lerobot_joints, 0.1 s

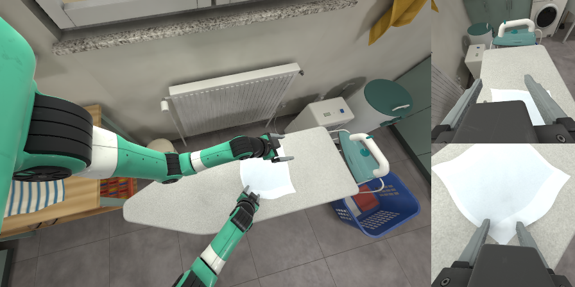R joints -35 18 58 0 -42 0, 395 74 902, 46 32 -83, 57 -82 0, 49. L joints 0 12 95 0 -49 0, 535 200 1084, 84 0 -54, 0 -100 0, 80. Torso joints 554. Base. Head 76 69. Camera 213 54 1685, 9 35 -93, 97 -24 0
{"right_j1.pos": -34.6, "right_j2.pos": 17.8, "right_j3.pos": 58.4, "right_j4.pos": 0.4, "right_j5.pos": -42.1, "right_j6.pos": -0.5, "right_grip.pos": 62, "left_j1.pos": 0.0, "left_j2.pos": 11.9, "left_j3.pos": 94.6, "left_j4.pos": 0.0, "left_j5.pos": -49.1, "left_j6.pos": 0.0, "left_grip.pos": 100, "t1.pos": 554.4, "forward.pos": 0.0, "left.pos": 0.0, "turn_left.pos": 0.0, "pan.pos": 76.3, "tilt.pos": 68.8}

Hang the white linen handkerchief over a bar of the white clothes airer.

{"right_j1.pos": -34.6, "right_j2.pos": 18.5, "right_j3.pos": 55.4, "right_j4.pos": 0.4, "right_j5.pos": -39.9, "right_j6.pos": -0.4, "right_grip.pos": 62, "left_j1.pos": 0.0, "left_j2.pos": 11.9, "left_j3.pos": 94.6, "left_j4.pos": 0.0, "left_j5.pos": -49.2, "left_j6.pos": 0.0, "left_grip.pos": 100, "t1.pos": 554.4, "forward.pos": 0.2, "left.pos": -0.2, "turn_left.pos": 0.0, "pan.pos": 76.3, "tilt.pos": 68.8}
